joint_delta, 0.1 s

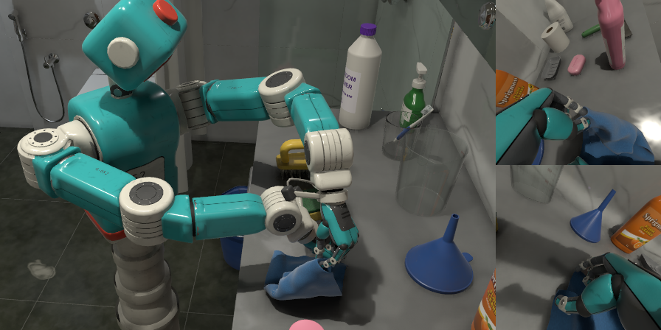R joints 91 -12 -88 49 -97 46 -147, 413 177 24, -18 30 -94, 83 56 2, 25, tips 10 6 82, 10 55 83, 4 28 49, -6 27 43, -14 26 39. L joints 119 23 -108 60 108 -64 41, 475 76 125, -19 -27 -94, -98 0 20, 0, tips 8 -26 81, 11 -36 82, 4 -30 42, -6 -28 37, -14 -28 34. Torso joints 324. Camera 789 -336 654, -62 53 -58, 65 76 1

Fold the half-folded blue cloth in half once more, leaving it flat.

R489509507495501482542501t500499500i500500500m499500500r500500501l500500500 Lt504487495i501510496m500500500r500500500l500500500
